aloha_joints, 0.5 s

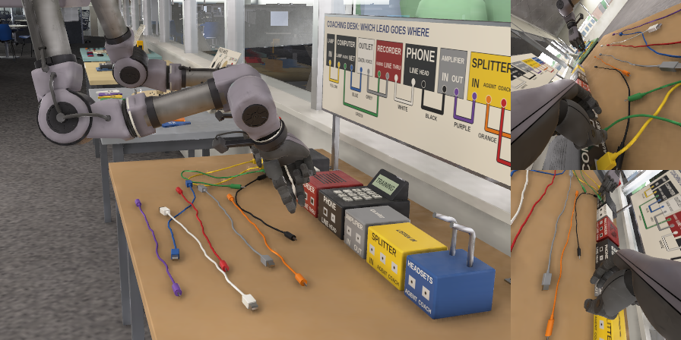R joints 6 11 100 37 -78 -78, 498 -274 928, 32 -18 -93, 29 95 -8, 29, tips 15 25 124, 22 69 125, 5 69 126, -11 40 67, -27 38 59. L joints 8 23 79 72 -76 -96, 464 298 864, 24 -17 -96, -15 97 -21, 30, tips 15 -24 125, 22 -69 126, 5 -69 125, -11 -40 66, -27 -38 59. Torso joints 603. Base. Camera 382 -1395 1291, 4 97 -26, 100 -4 0
[0.142, 0.406, 1.383, 1.262, -1.322, -1.669, 0.31, 0.015, -0.024, 0.125, 0.022, -0.069, 0.126, 0.005, -0.069, 0.125, -0.011, -0.040, 0.066, -0.027, -0.038, 0.059, 0.102, 0.199, 1.749, 0.645, -1.355, -1.360, 0.30, 0.015, 0.025, 0.124, 0.022, 0.069, 0.125, 0.005, 0.069, 0.126, -0.011, 0.040, 0.067, -0.027, 0.038, 0.059, 0.603, 0.000, 0.000, 0.000]

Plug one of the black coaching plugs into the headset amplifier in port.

[0.185, 0.221, 1.520, 0.914, -1.623, -1.679, 0.30, 0.015, -0.025, 0.125, 0.022, -0.069, 0.126, 0.005, -0.069, 0.125, -0.011, -0.040, 0.067, -0.027, -0.038, 0.060, 0.102, 0.199, 1.750, 0.644, -1.355, -1.360, 0.30, 0.015, 0.024, 0.124, 0.022, 0.069, 0.125, 0.005, 0.069, 0.125, -0.011, 0.040, 0.067, -0.027, 0.038, 0.059, 0.603, 0.000, 0.000, 0.000]
